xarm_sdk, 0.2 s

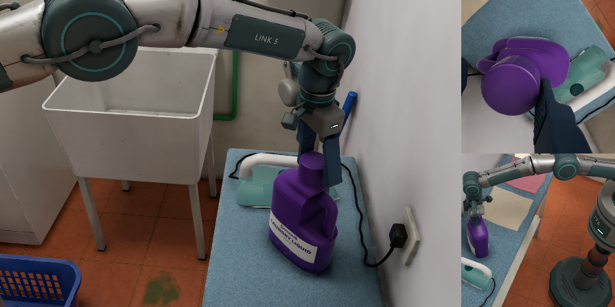R 774 -202 266, 1 0 -100, 24 97 0, 78. Camera 257 -583 808, 48 59 -65, 77 -63 0
arm.set_servo_cartesian([774.2, -202.0, 265.6, 179.8, 0.4, 166.3])
arm.set_gripper_position(733)

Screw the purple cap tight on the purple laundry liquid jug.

arm.set_servo_cartesian([773.1, -201.5, 266.7, 180.2, 0.1, 166.8])
